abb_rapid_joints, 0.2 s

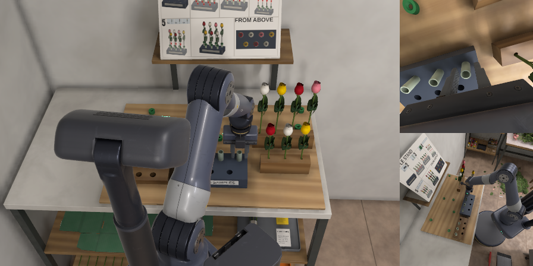R joints 65 44 89 0 47 -20, 255 -414 891, 0 0 -100, -71 -71 0, 34. Torso joints 529. Base. Camera -423 293 2014, 54 -43 -72, -66 -75 -5
MoveAbsJ [64.9,44.2,88.8,0.1,47.1,-20.0], vmax, fine, tool0;
g_MoveTo 33.7;
Set_torso [528.8];
Set_base [0.0,0.0,0.0];

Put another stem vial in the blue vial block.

MoveAbsJ [64.9,42.5,88.7,0.1,48.8,-20.0], vmax, fine, tool0;
